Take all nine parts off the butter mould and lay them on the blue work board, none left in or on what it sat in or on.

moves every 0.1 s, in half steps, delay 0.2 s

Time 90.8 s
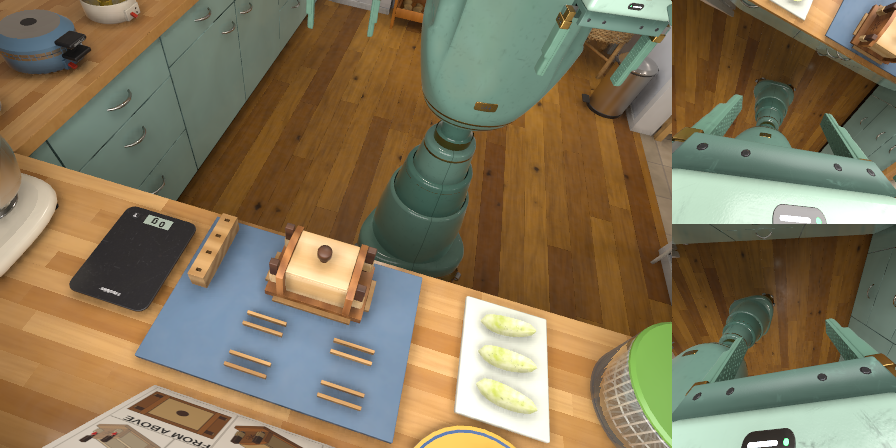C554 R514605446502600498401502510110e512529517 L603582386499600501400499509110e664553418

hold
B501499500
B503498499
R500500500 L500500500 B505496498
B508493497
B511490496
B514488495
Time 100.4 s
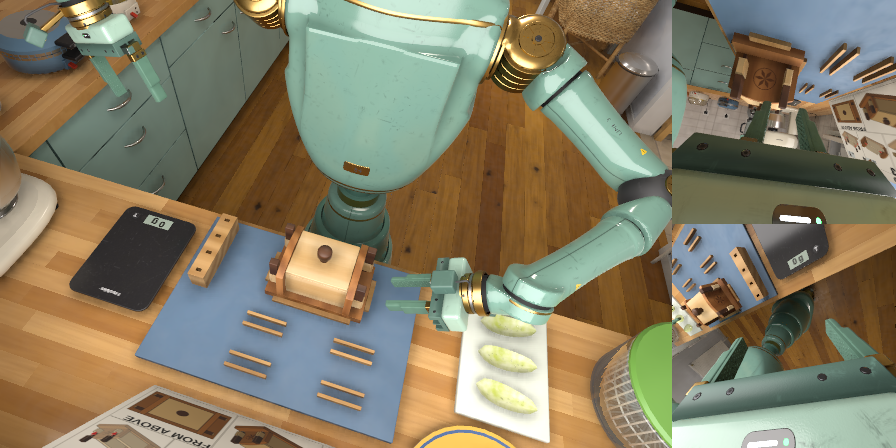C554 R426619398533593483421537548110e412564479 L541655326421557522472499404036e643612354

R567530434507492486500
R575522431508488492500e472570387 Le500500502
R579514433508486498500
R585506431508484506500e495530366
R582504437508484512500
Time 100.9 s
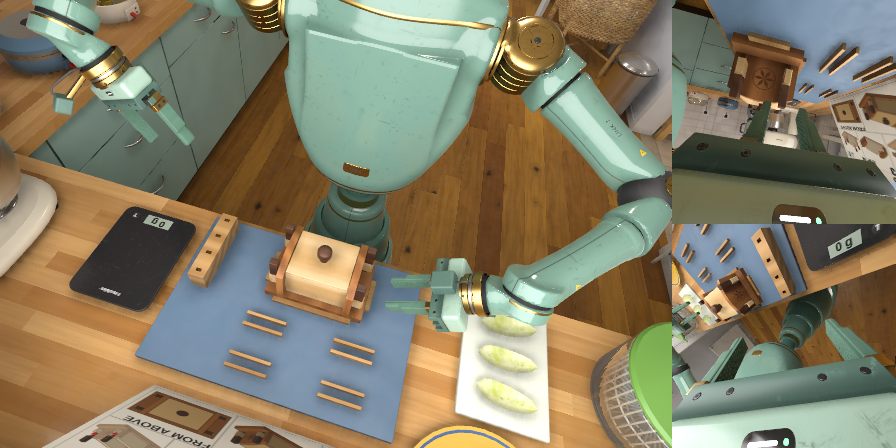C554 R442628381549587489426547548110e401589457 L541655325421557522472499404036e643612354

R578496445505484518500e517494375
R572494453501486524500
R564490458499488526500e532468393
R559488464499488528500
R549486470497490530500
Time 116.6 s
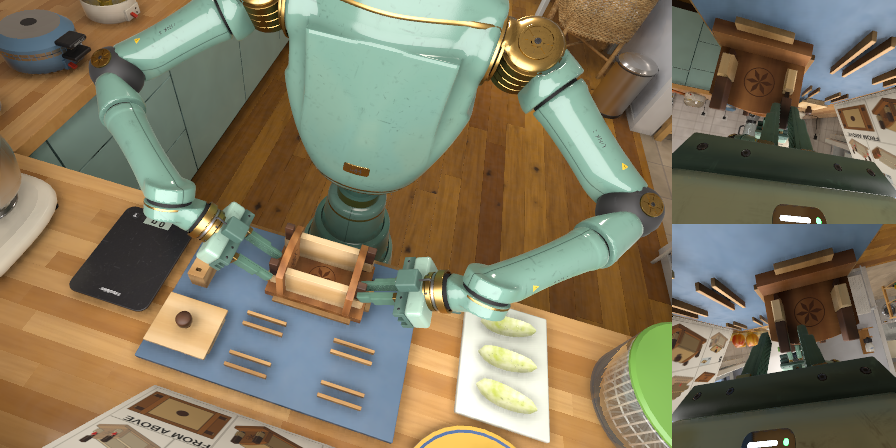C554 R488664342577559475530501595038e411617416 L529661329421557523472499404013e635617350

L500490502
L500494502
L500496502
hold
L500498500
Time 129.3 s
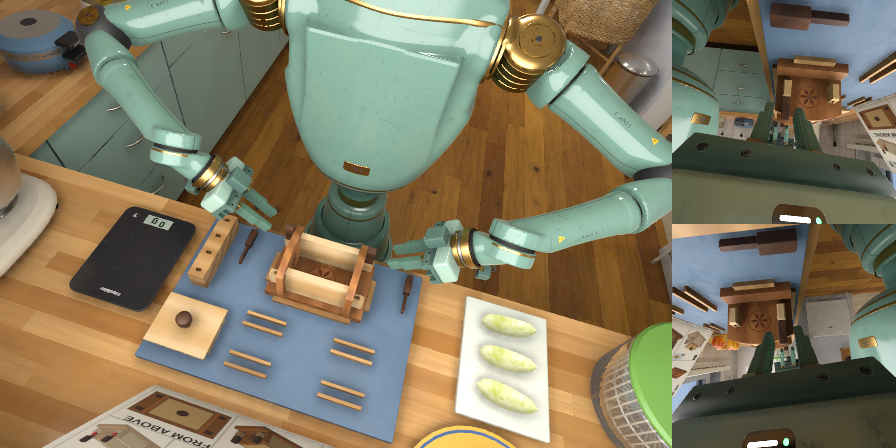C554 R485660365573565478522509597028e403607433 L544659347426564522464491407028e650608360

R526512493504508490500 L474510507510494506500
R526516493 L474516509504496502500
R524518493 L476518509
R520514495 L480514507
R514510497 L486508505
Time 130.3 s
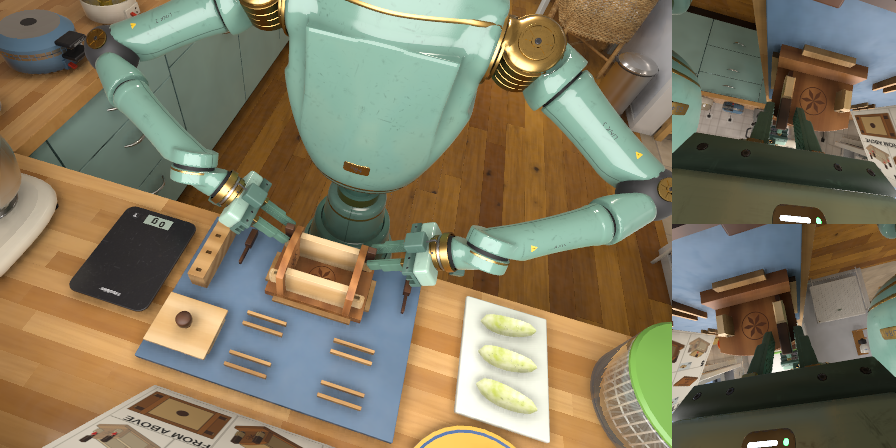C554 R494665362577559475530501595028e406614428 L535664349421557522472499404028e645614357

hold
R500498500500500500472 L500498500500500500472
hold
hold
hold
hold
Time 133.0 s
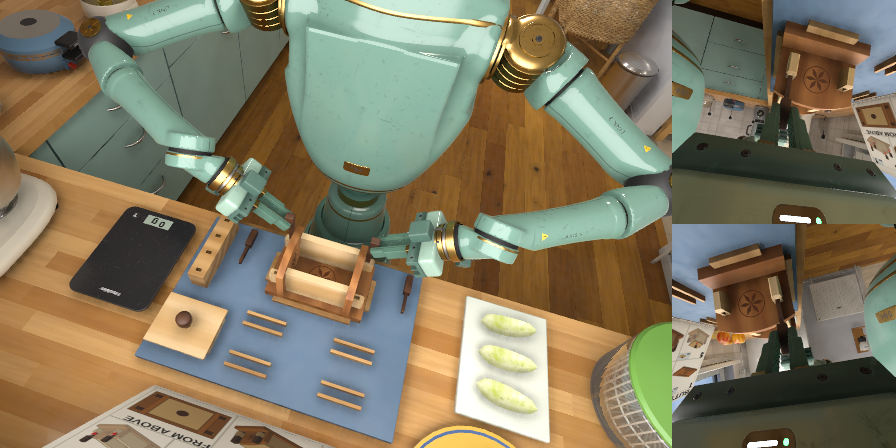C554 R494655362577559475530501595013e405609428 L535654349421557522472499404013e647610357

R500482500 L500480502
R502488500 L500488502
R502494502
L500498500
hold
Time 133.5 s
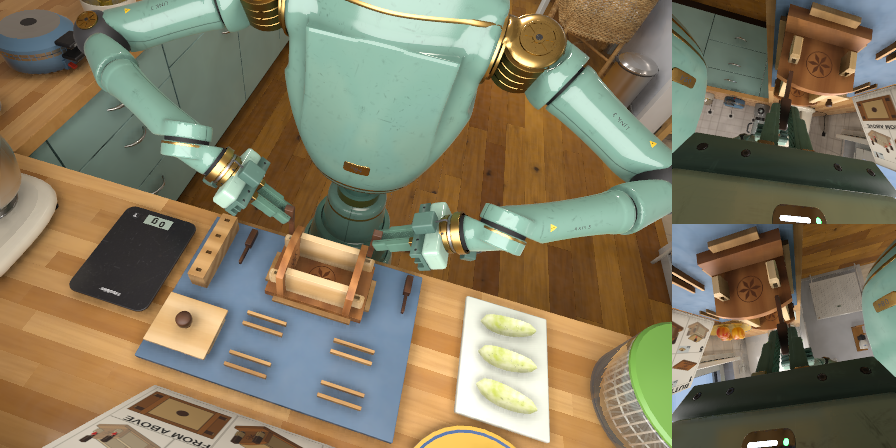C554 R494650362577559475530501595013e404607428 L535649349421557522473499404013e647608356

hold
R496500502498496504500 L504500500496504498500
R492502504496492508500 L508502498492508496500
R488504506491488514500 L516504499484512491500
R484506507489484520500 L520506499478516489500
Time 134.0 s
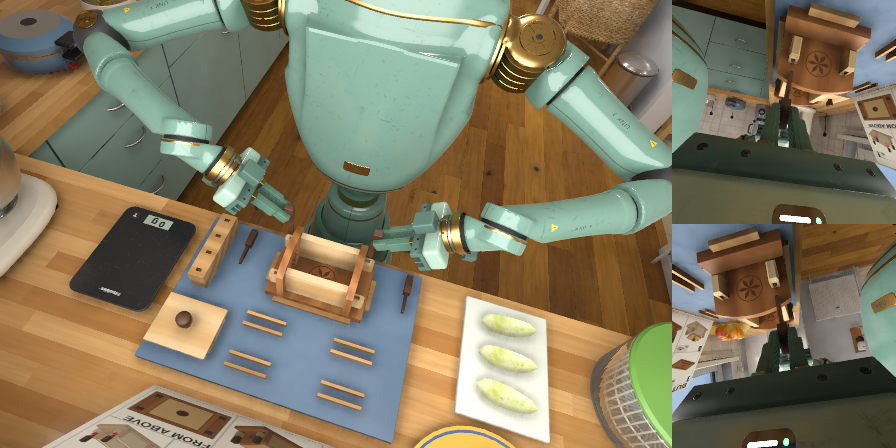C554 R494650362576560476528502596013e404607428 L536649349422558523471498404013e647608356

R482508509487482526500 L522508499474520487500
R480508511485480527500 L522508497475520485500
R478508511485478527500 L524508495475522485500
R476508511487478528500 L526510497475522485500
R476508509487478528500 L526510497473522485500
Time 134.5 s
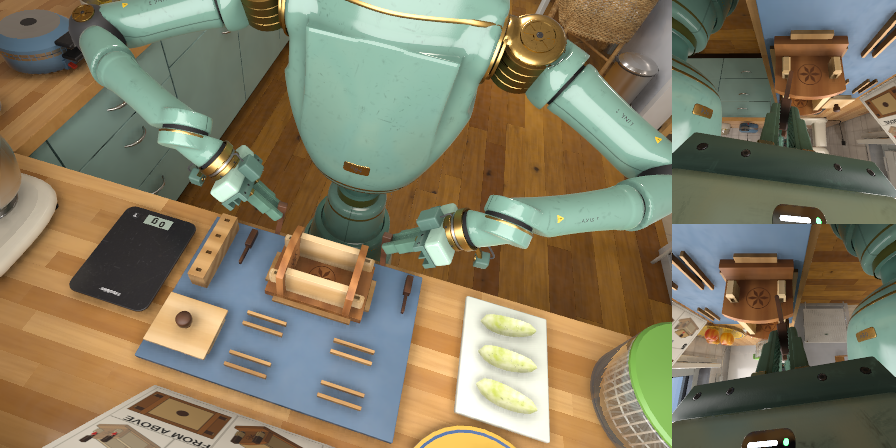C554 R489652364566572480511518598013e404604427 L541651348433571521455482413013e647605356

R478508509487478526500 L526508495473522483500
R480508509485478525500 L522508495475520485500
R482510509485478527500 L518510497475520485500e494486492
R486512507485478529500 L514512499473522485500
R492516506485478527500 L510516500473522485500
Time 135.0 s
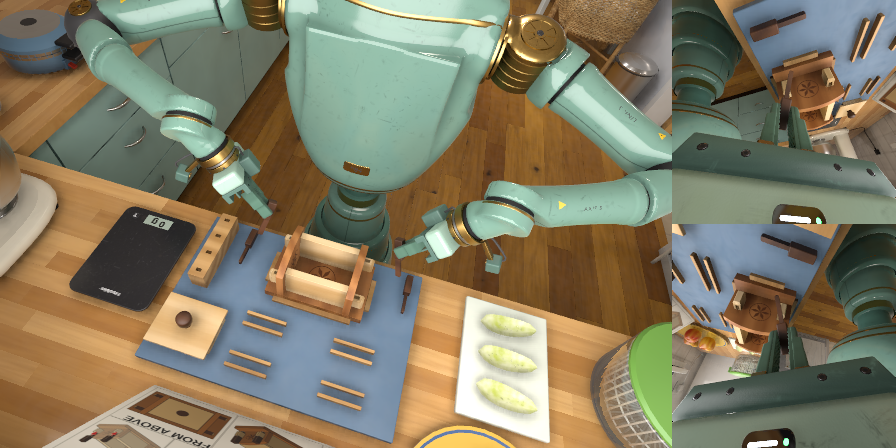C554 R482654367551584481485530594013e403602426 L547653347447583514435470430013e647602355

R496520504485478527500 L506518500473522485500
R496520502485478527500 L504518500473522485500
R496518500485480527500 L504520500473522483500
R498516502485480525500 L504520500473522483500
R500518502485480525500 L502518500473522485500
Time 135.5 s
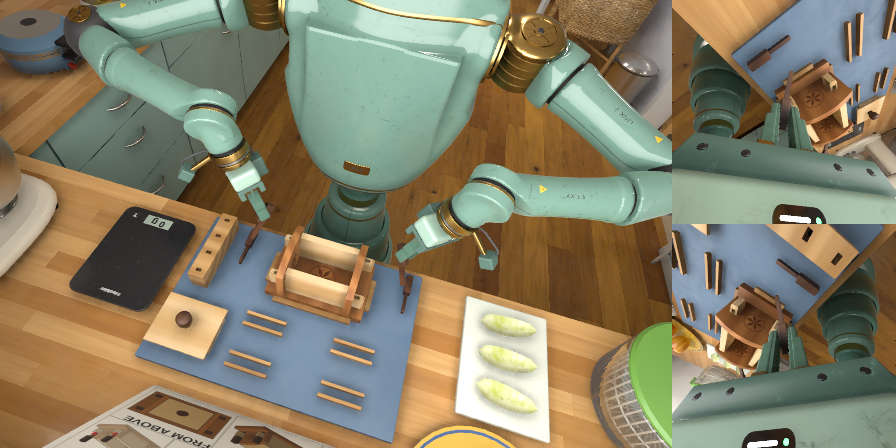C554 R480659367532592478458535584013e405602421 L549658347461592501419465453013e643602351

R498520502487478528500 L504518500473522485500
R498518500485478527500 L504518500473520485500
R498518500485478527500 L502516500474520487500
R500518502485480527500 L502516500474522487500
R500516502485480525500 L502518500473522485500
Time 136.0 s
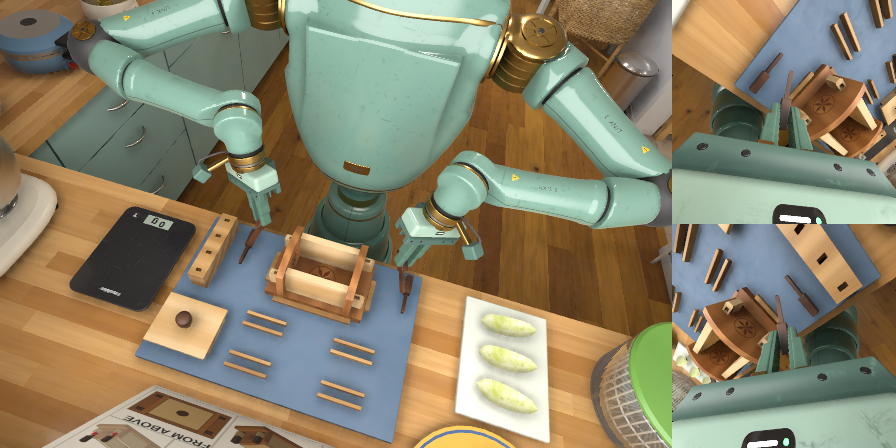C554 R480663367514594469434532568013e408604415 L550663347472595484407469479013e637604347

R500516502487480526500 L502518500473520485500
R498518500487478528500e517512473 L500518500473520485500
R498520498485478527500 L500520500475520485500
R502522500485478527500 L498522500475520485500
R504526500485478527500 L496524502475522485500
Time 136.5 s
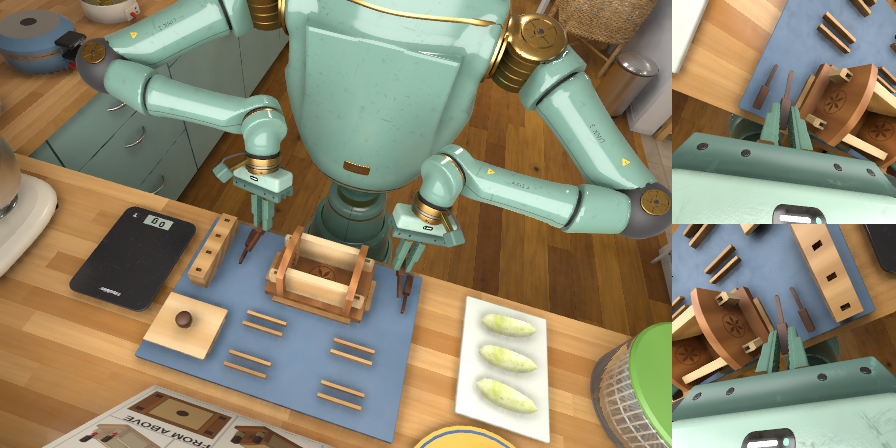C554 R480668367498591458416521549013e412608408 L550668347480591465402480505013e630609344

R504528498485480527500 L494526502473522485500
R504526496487482524500 L494528500476518487500
R504526498489486518500 L496528500480514491500e476524499
R502526500494490510500 L498526502488510496500
R502526500496494506500 L498524500494504498500
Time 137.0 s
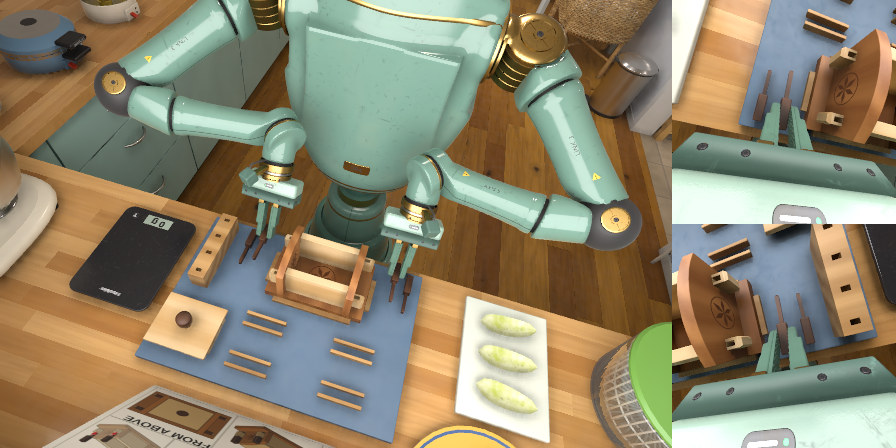C554 R481675366487583446405505531013e418616403 L548675347483584449403496526013e622617343

R502520500 L498520500
R500516500e504502496 L500516500
R500512502 L502512500
R500508502 L502510500
R500506500 L500506500
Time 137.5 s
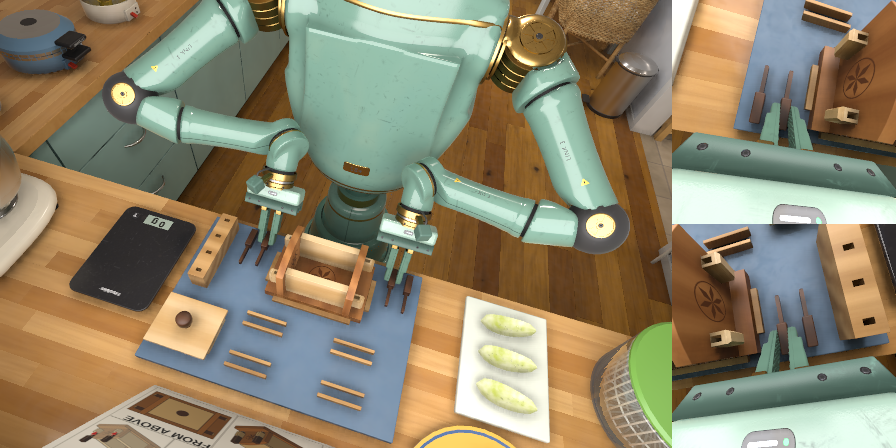C554 R481681366485581443404502527013e420620402 L548681347483582446404499529013e620620344

hold
R500502502 L500502502
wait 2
R500502502502500500514 L500502502500500500514
R500502502502500500511 L500502502500500498511
hold
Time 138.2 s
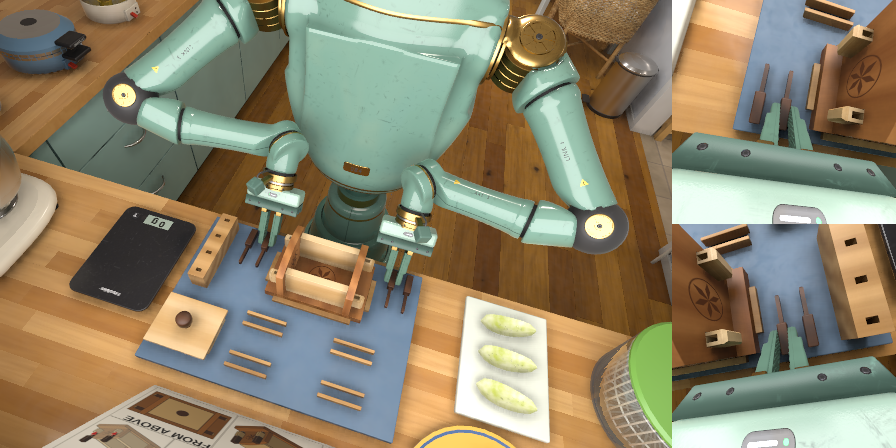C554 R481681366485581443404502527013e420620402 L548682347483582445404499529013e620621344

hold
R500498500
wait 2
R500494500 L500494500
R500486502 L500486502
R502476504 L502476504
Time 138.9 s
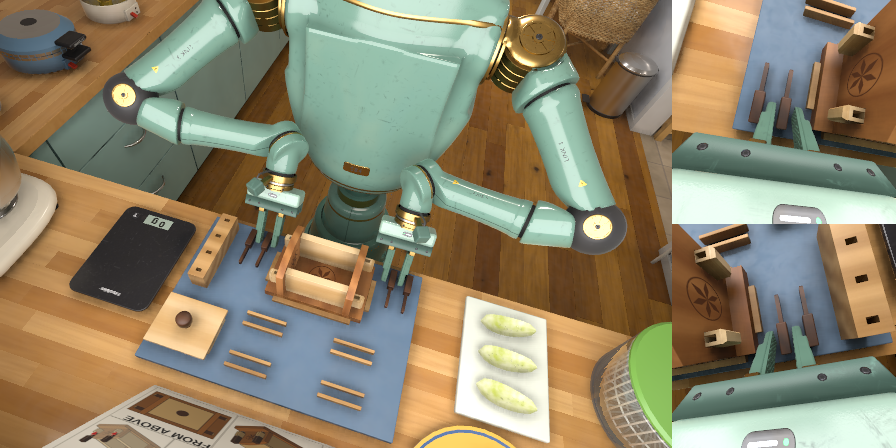C554 R481682366485581444404502527024e420620402 L548682347484582445404500529024e620621344

R502468506 L504468506504500500500
R502460504508502498500 L504462502508500498500e504468488
R500454500516500495500 L502456500514500497500
R500450496524500493500 L502450496522500493500
R502448494530500491500 L502446492530500491500
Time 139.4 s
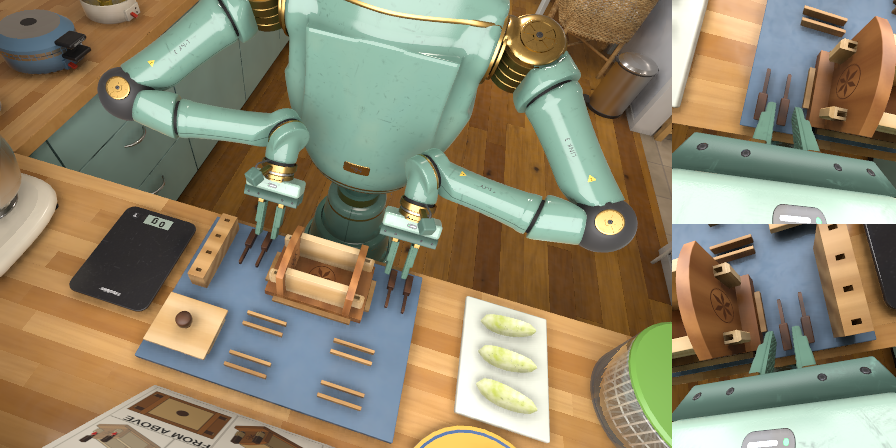C554 R481674367486584447404502528024e419617402 L549674347484584449404499529024e621618343

R508450488532500491500 L500448488534500489500
R515454481532500491500 L495452486536500489500
R525460471532500491500 L491456482534500489500
R535466461530500491500 L487464477532500491500
R542470456528500491500 L483470477530500491500
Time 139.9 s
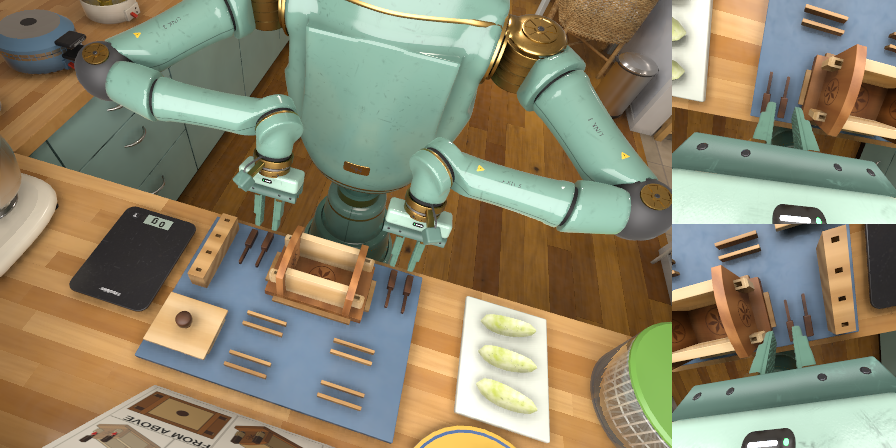C554 R483661363493596471404502528024e418603397 L548661345492596475404499529024e622602339

R544474456526500491500 L483474479528500493500
R537484463522500493500 L487480483522500495500
R529496471516500495500 L492486490514500497500
R517512479508500496500 L496492496506500498500
R506528488
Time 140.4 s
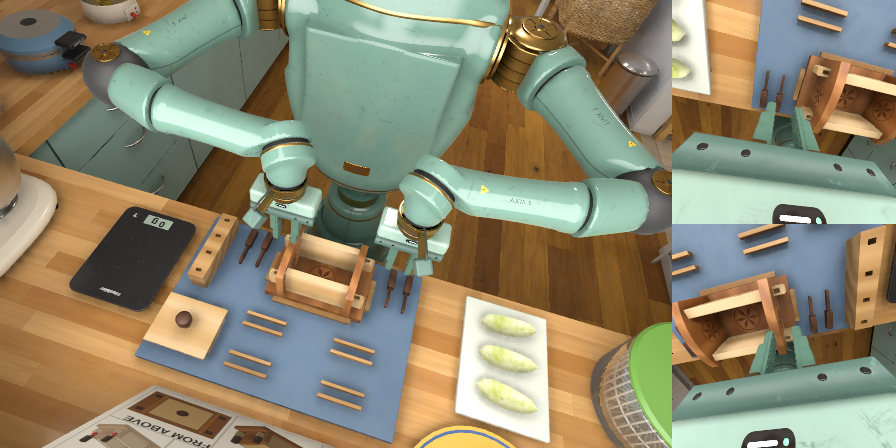C554 R494656352501600495404502529024e428596385 L545654339498600499404499529024e618595336

R500534496500500500500
R500532500
R500532500
R500534500
R500532502
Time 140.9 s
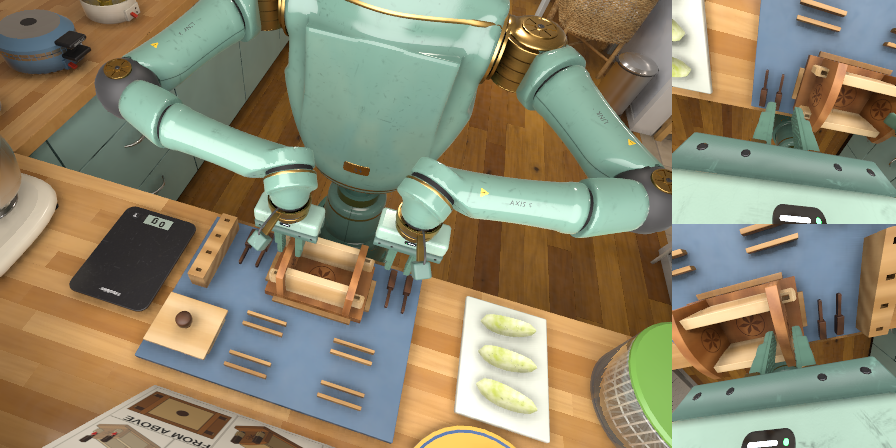C554 R495663350502600498404502529024e431600383 L544654339499600501404499529024e617594336

R500528502
R500520500
R500514500
hold
hold
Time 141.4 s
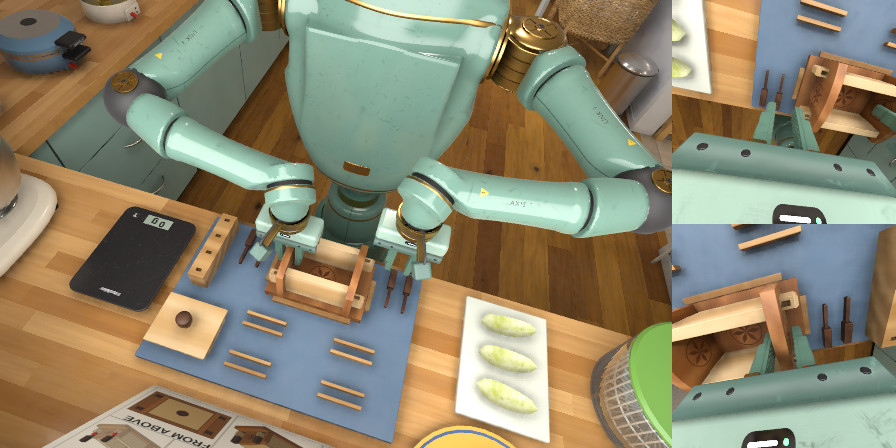C554 R495670349501600498404502529024e432606384 L544654339499600501404499529024e617594336

hold
R500500500
R500500500500500500476
hold
R502498502
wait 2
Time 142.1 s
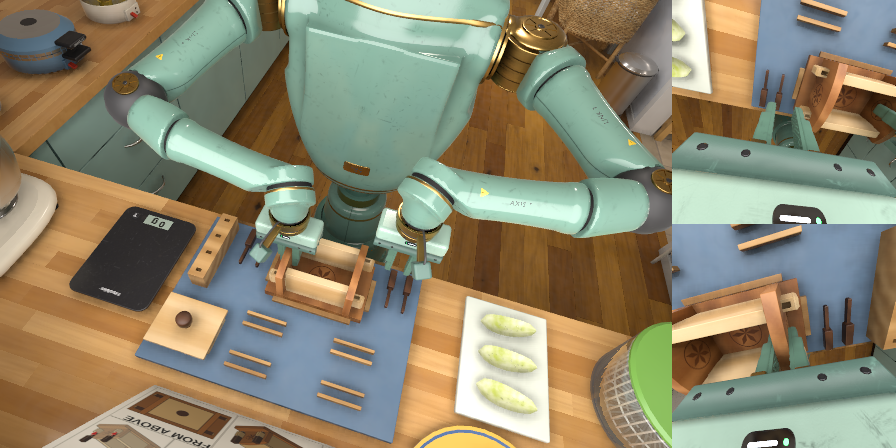C554 R495671349501600498404502529013e432606384 L544654339499600501404499529024e617594336

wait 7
R500498502
R498496502
R494496504
R492498504
R490498504
R488498504
R488498504
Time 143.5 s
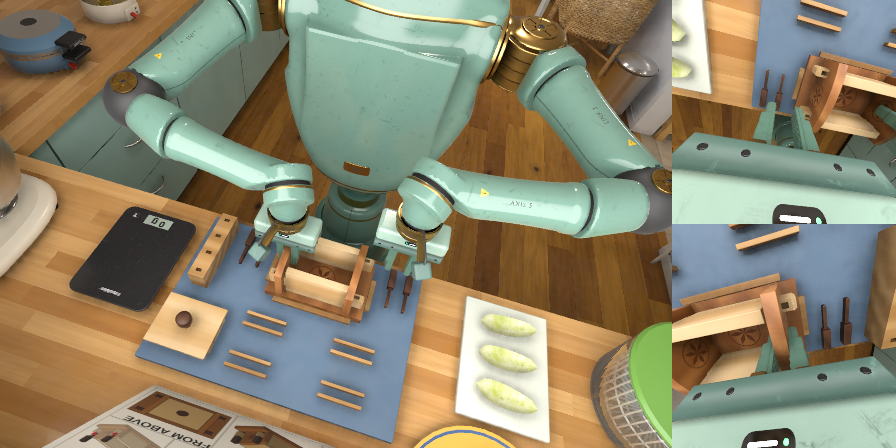C554 R494671350502600498404502529013e431606385 L544654339499600501404499529024e617594336

R486498505
R484498505
R484498505
R484498505
R484498507
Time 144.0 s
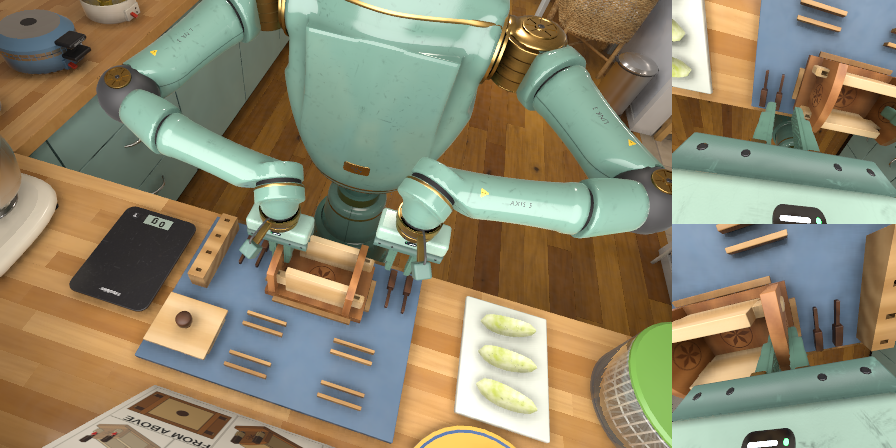C554 R490671351502600498404502529013e428606387 L544654339499600501404499529024e617594336

R484498507
R486498505
R488498504
R492500504
hold
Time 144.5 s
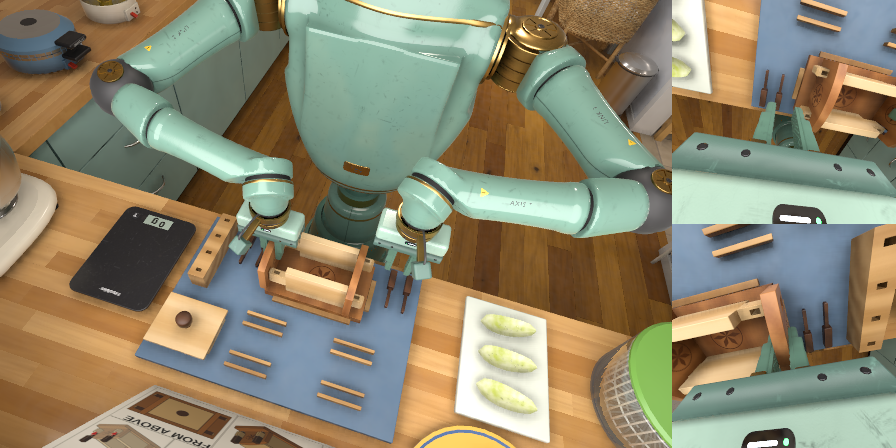C554 R486671352502600498404502529013e425606390 L544654339499600501404499529024e617594336

hold
hold
R498492496
R494484492
R489472484
R485462473500498500500
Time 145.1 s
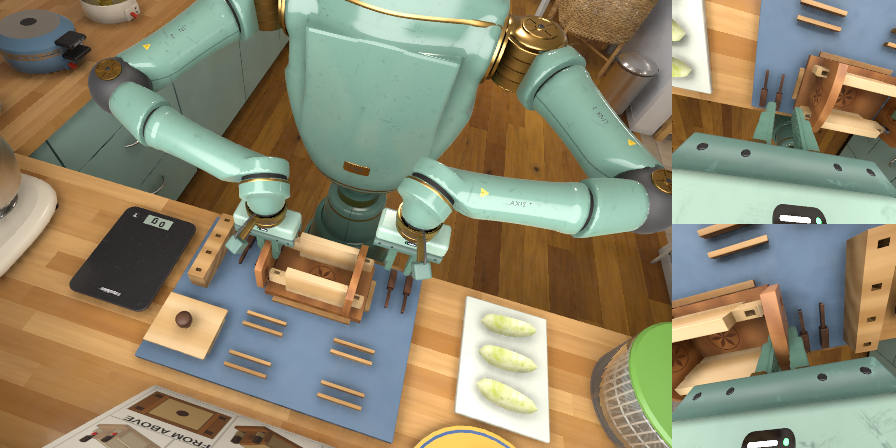C554 R485670352501600498404502529013e424605391 L544654339499600501404499529024e617594336

R485464465500490500500e502486494
R486472457500482500500
R488484452500474500500
R490492446500468500500
R492498448500466502500 L492500502
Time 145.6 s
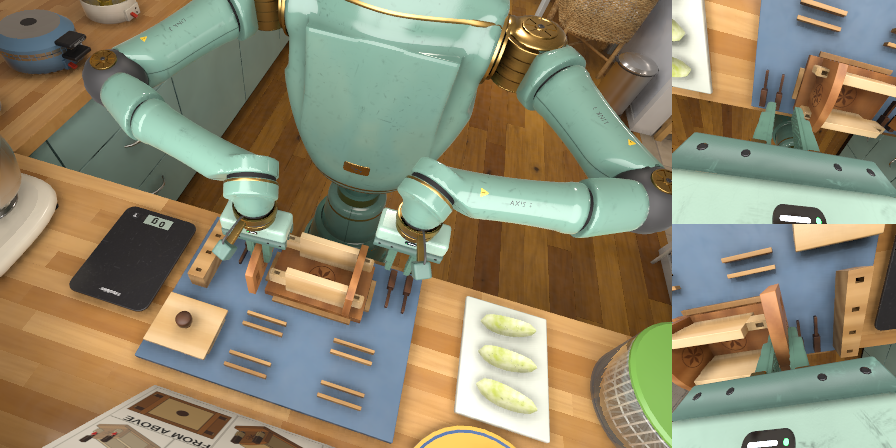C554 R481663345502600498402502522013e424601389 L544654339499600501404499529024e617594336

R492498448498466502500 L484500503
R490498444498464500500 L470502505
R490498444498462500500 L458502506
R492498450498464500500 L452504506
R496500460498466500500 L452504506
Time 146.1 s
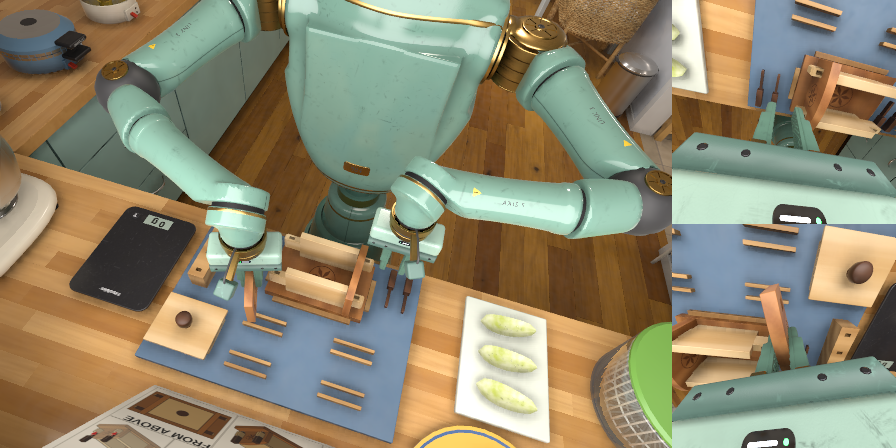C554 R479662330502600499400502491013e431603384 L541654339499600501404499529024e614594335

R499502468498464500500 L456506506
R503502470498462500500 L462510507500500500500
R503502474500464502500 L476518505
R503502476500464502500 L488524504
R503502476498464500500 L496528502
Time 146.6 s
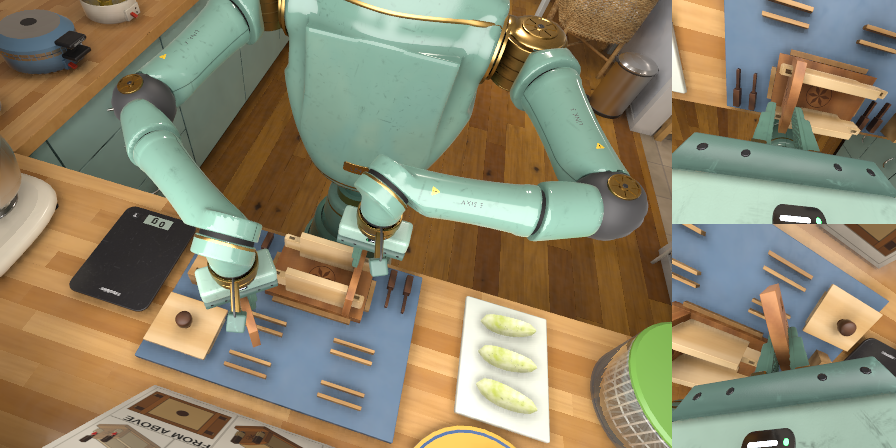C554 R478662319503600500409503458013e437605380 L529656341500600501404499529024e601595333

R503502476498462500500 L498530502
R503502476500464500500 L500532502
R503502476500466500500 L502532500
R503502476498464500500 L502530500
R505502476498462500500 L500526502
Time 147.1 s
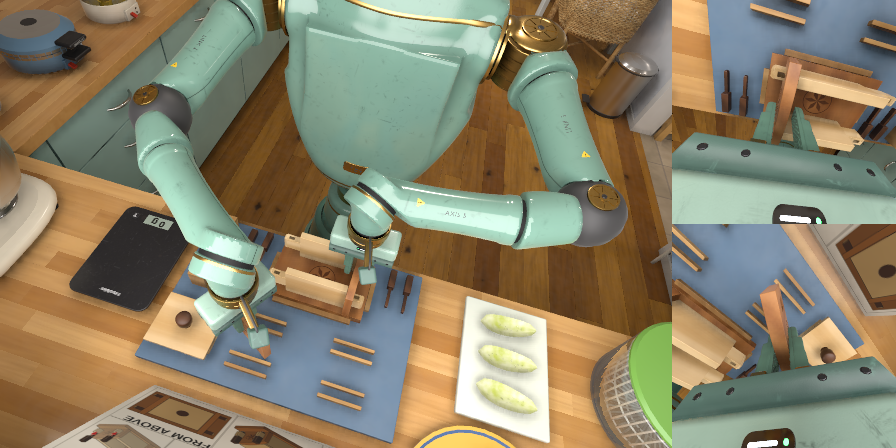C554 R479663312503600501429502430013e444607377 L527664341499600501404499529024e599600333

R503502478500464500500 L500520502e502522504
R503502478500466500500 L500512500
R503504478498468500500 L500506500
R503508480498470502500
R501512486498480502500
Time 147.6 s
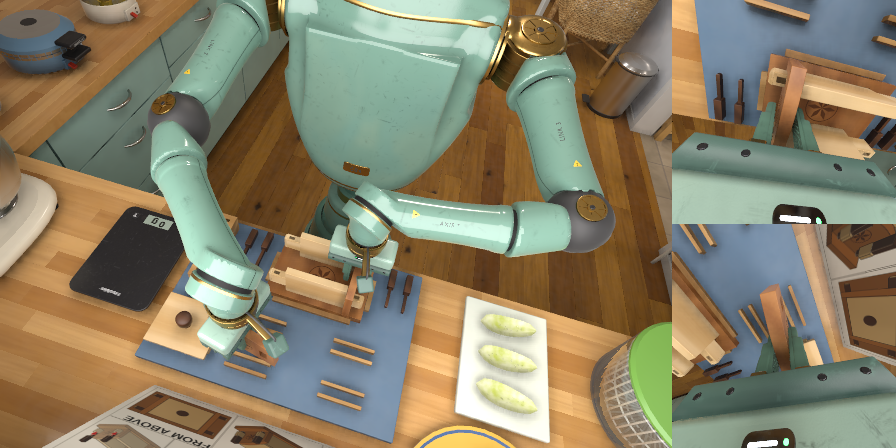C554 R480664306503600502456503410013e452607373 L527670341499600501404499529024e599605334

R500516492498490500500
R500520496
R500522498
R502516498
R500508500
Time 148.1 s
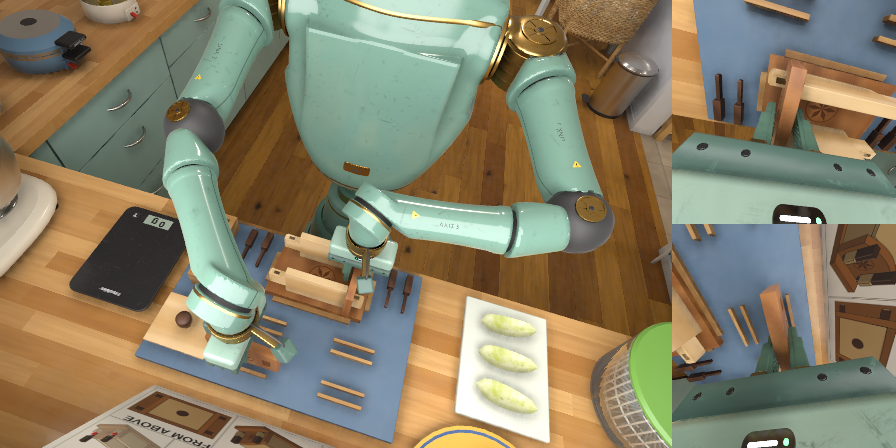C554 R481668302502600501471502404013e457609372 L527671341499600501404499529024e599605334

R500502500
hold
hold
L502498500500500500476
hold
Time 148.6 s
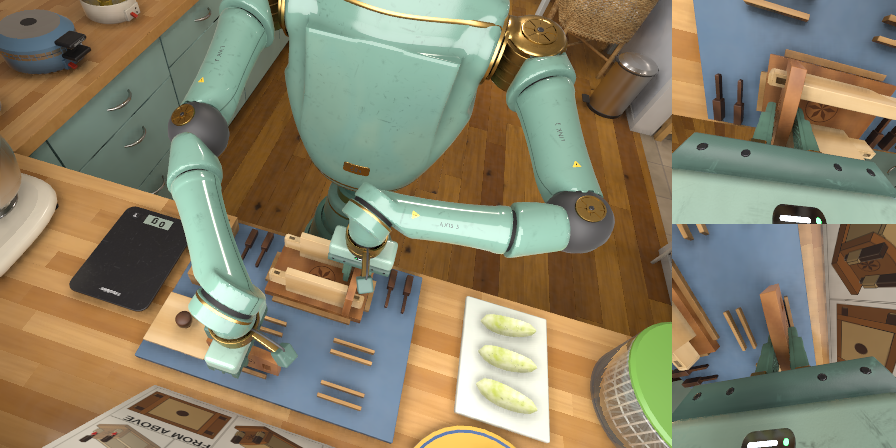C554 R481671302502600501471502404013e458610372 L527670341499600501404499529024e599605334

R500500500
L500500502
hold
R502500502
R500504500
R500506500
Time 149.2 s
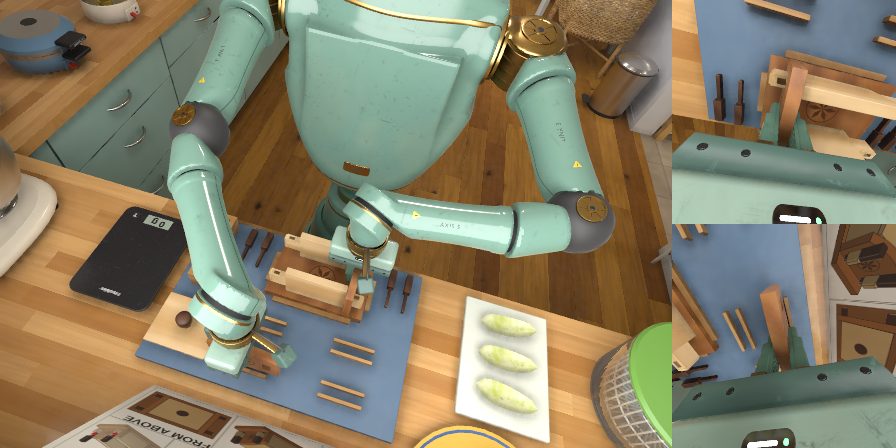C554 R481671302502600501471502404013e459610372 L527670341499600501404499529014e599605334

R500506500
R500506500
R500508500
R500508502
R500508502
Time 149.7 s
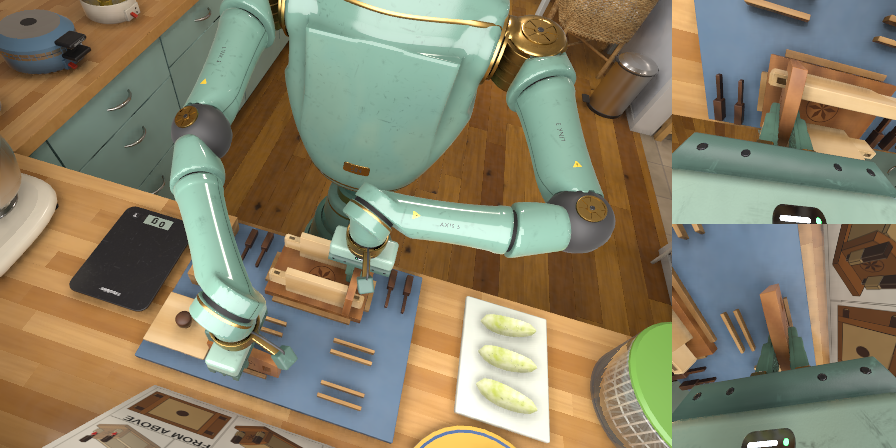C554 R481673302502600501471502404013e460610372 L527670341499600501404499529014e599605334

R500506502
R500506500
hold
hold
R502500502
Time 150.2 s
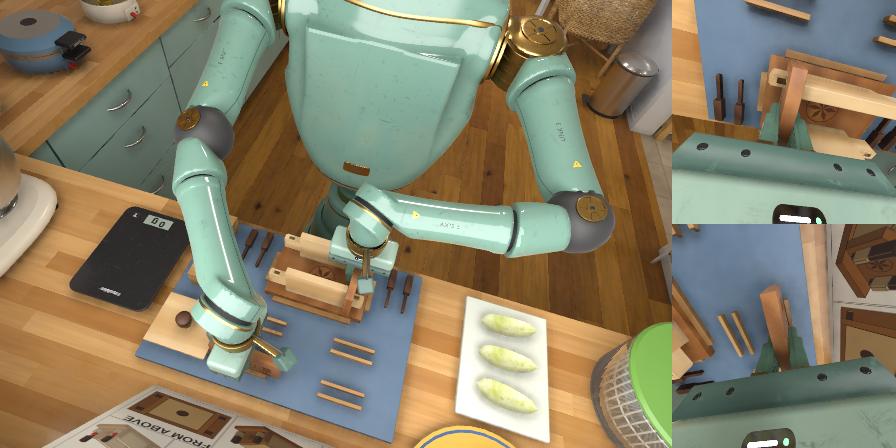C554 R481675302502600501471502404013e461611372 L527670341499600501404499529014e599605334

R500500502
hold
hold
R500498500500500500520
hold
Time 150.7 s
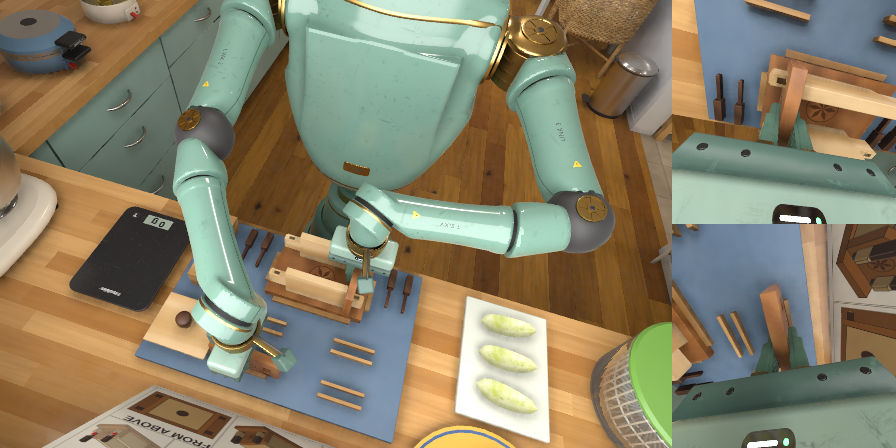C554 R481676302502600501471502404013e460612372 L527670341499600501404499529014e599605334

hold
hold
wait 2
R500494502 L502500500
R500486502 L504500500
R500474500 L506500500
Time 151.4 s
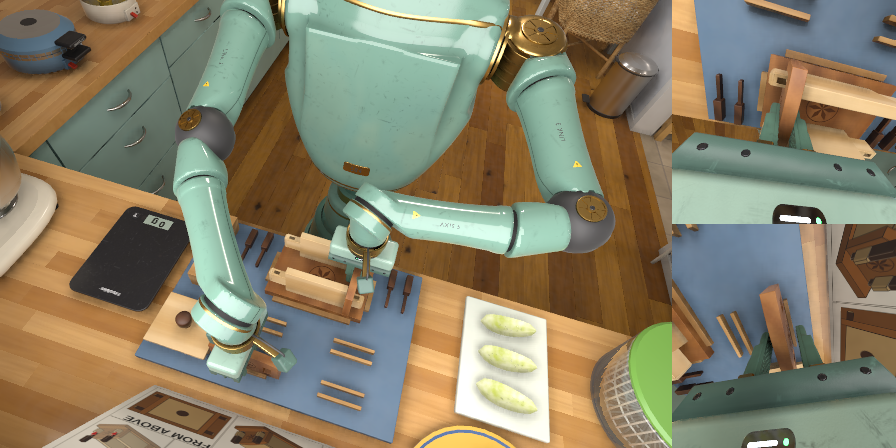C554 R481675302502600501471502404033e461611372 L527670341499600501404499529014e599605334

R502466500 L508500498
R502460500 L510500498
R500458502 L512500498
R498458500 L514500497
R498458502 L514500497
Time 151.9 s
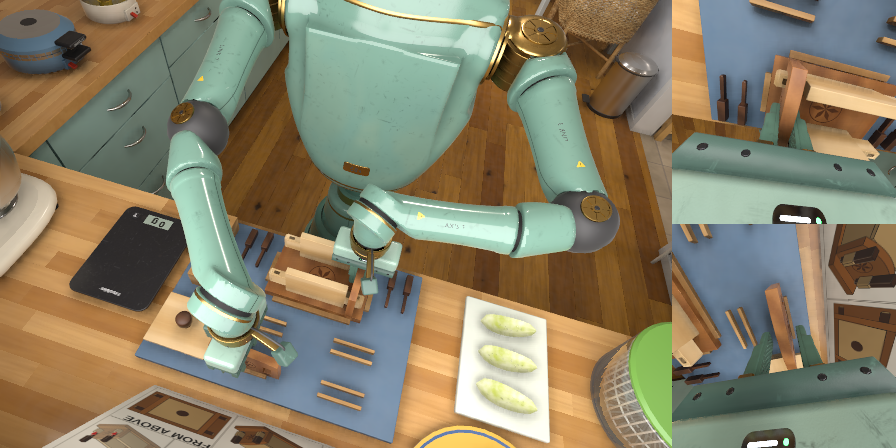C554 R481667302502600501471502404033e459609372 L529670340499600501404499529014e601605334

R490462512500504500500 L516500497
R479466525500508500500 L518500495
R462474545502516500500 L518500495
R450478558502522500500 L516498497
R444482564502524500500 L516498497
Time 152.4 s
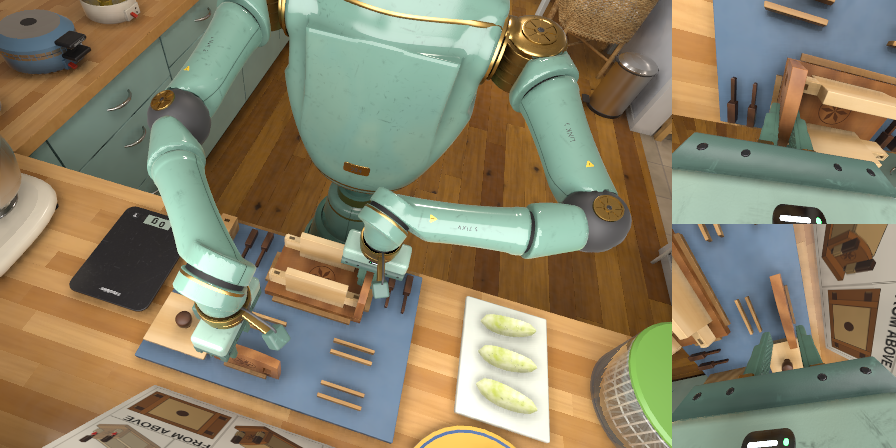C554 R478657305502600500467501406033e452605373 L533670339499600501404499529014e605605335

R443482566502524500500 L516500497
R441480566502524500500 L512500496
R441480568502526498500 L508500498
R439480570502526498500
R439482570502526500500 L502498500
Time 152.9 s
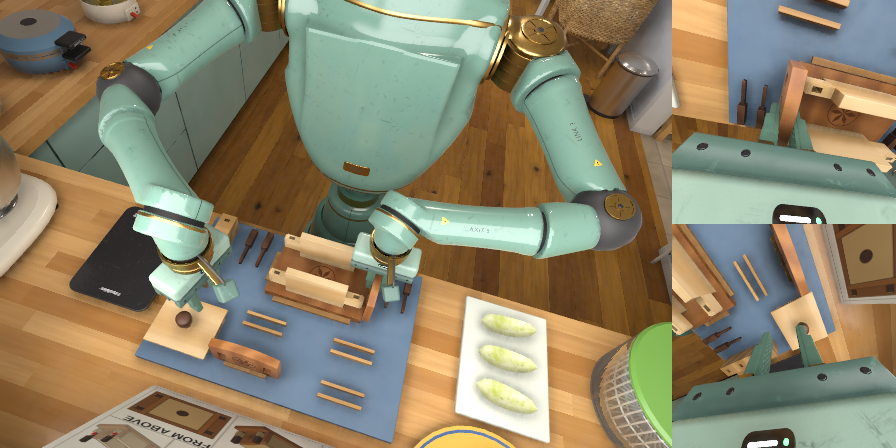C554 R462652322502600500447501415033e430604385 L537670338499600501404499529014e609605335

R439482570502526500500
R439482570502526500500
R441482568502526498500
R444482562502524498500
R458486546502518500500
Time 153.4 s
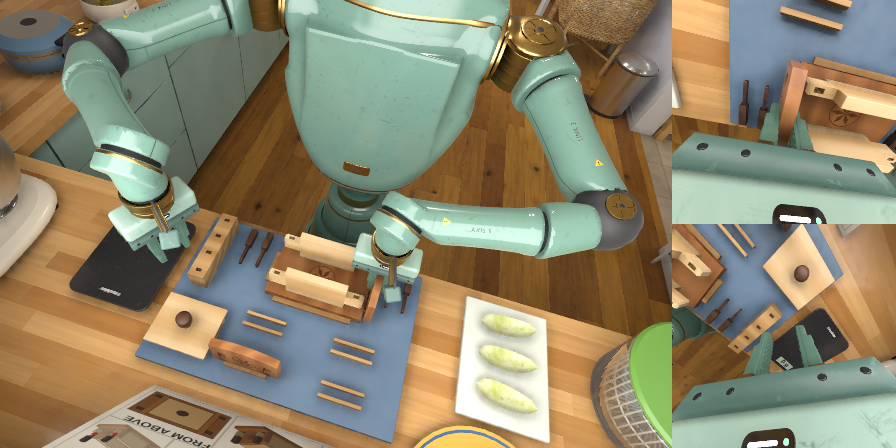C554 R446647340502600499428501431033e413599403 L537670338499600501404499529014e610605335

R473492531502512500500
R487496516
R496498506
hold
hold
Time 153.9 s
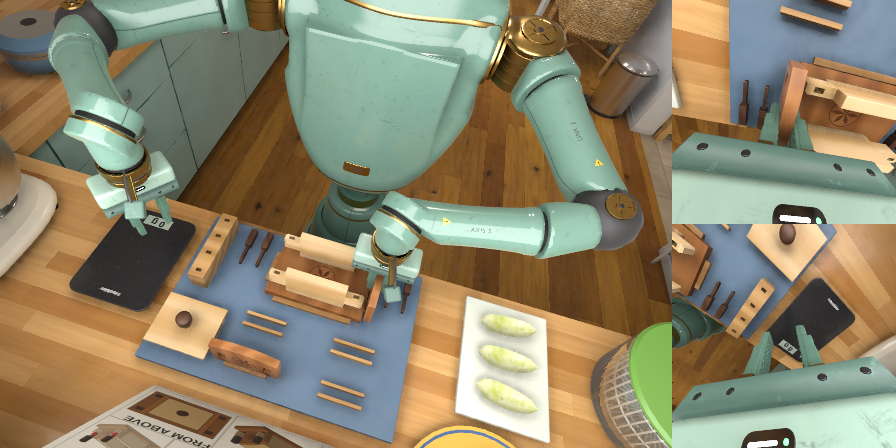C554 R438644348503600500420502439033e406596415 L537670338499600501404499529014e610605335

hold
hold
L500498502
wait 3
L500490494
L501482486
L499472474
L497464464500504500500
L494466460500512500500
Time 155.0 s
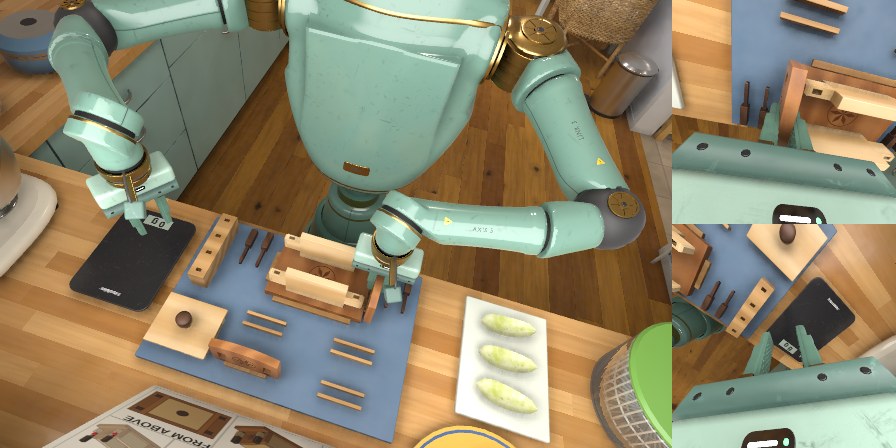C554 R438644348503600500421502439033e406596415 L537669336499600501404499529014e610603335

L489476464500520500500
L485488463500528500500
L481494461498534500500
L482498459498536500500
L480496459500538500500
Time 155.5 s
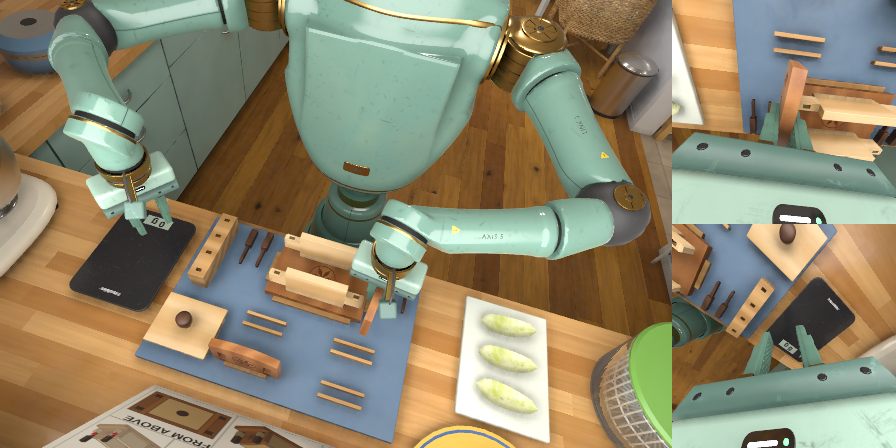C554 R438644348503600500421502439033e406596415 L535662327499600501409499542014e607600334

L479498461500538500500
L479498463498538502500
L477498465498538502500
L475500471498538500500
L471500485500538500500
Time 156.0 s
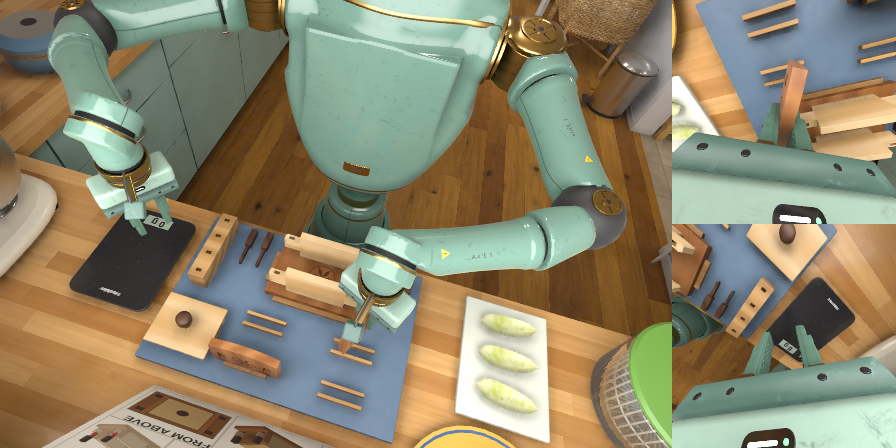C554 R438645348503600500421502439033e406596415 L529662316500600502429499571014e600602334

L464500499500538500500
L462500505498536500500
L462500509498534500500
L460500510500536500500
L458500510500536502500
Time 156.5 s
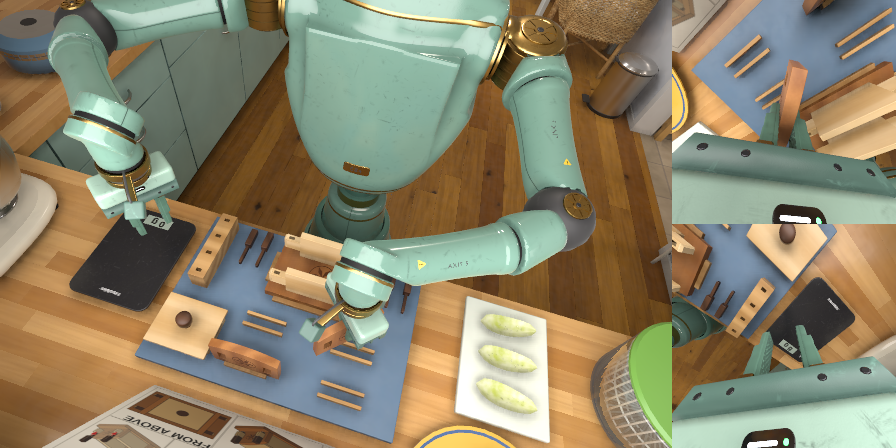C554 R438644348503600500421502439033e406596415 L521662313500600501458499591014e590604334

L456500508500536502500
L456500510498538500500
L458500512498538500500
L456500512500536500500
L449502514500532500500
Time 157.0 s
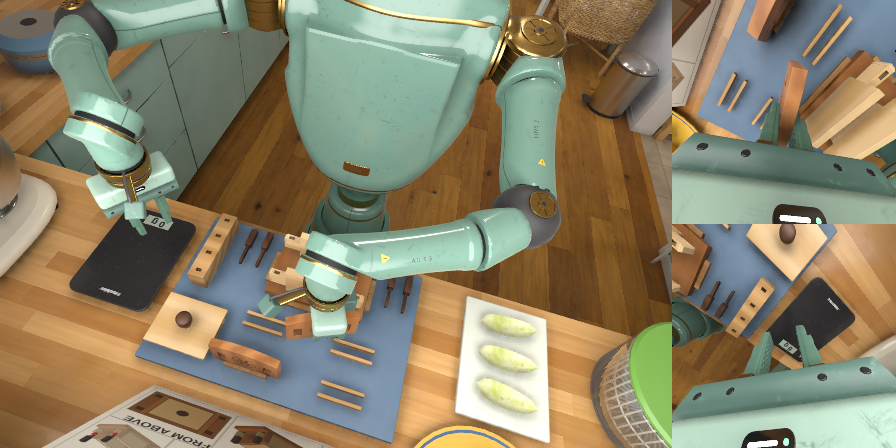C554 R438644348503600500421502439033e406596415 L510662315501600501491499600014e579606336

L441504516500528502500
L435508520498524502500
L435512522498520500500
L445514520498514500500
L457514514500510502500
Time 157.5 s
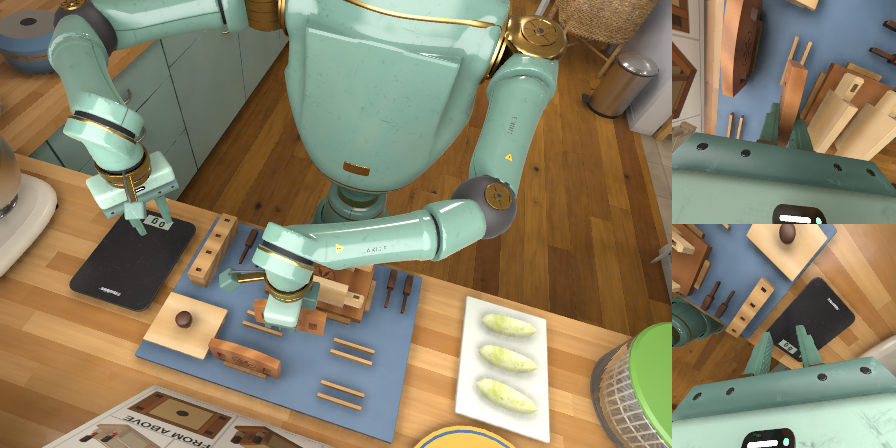C554 R438645348503600500421502439033e406596415 L496664319501600501520498598014e565608340

L474518509500506502500
L488520504
L496516502
L500510500
hold
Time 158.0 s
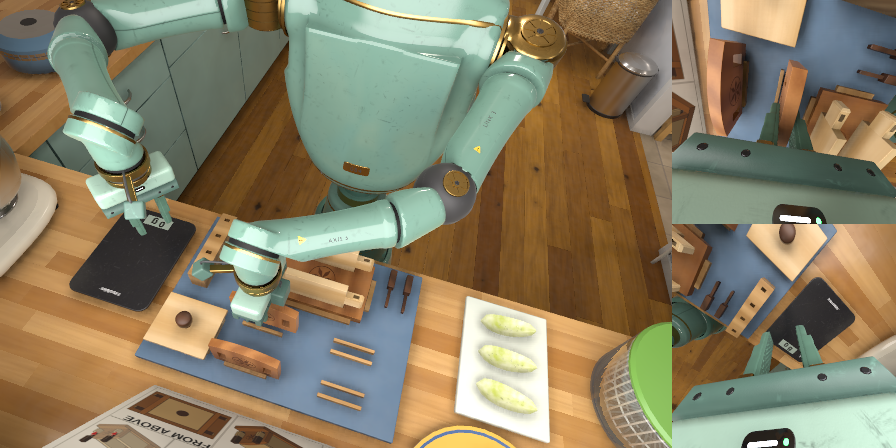C554 R438645348503600500421502439033e406596415 L486669322501600501529499596014e554609347

hold
hold
L500500500
L500502502
L500506502
L500508502
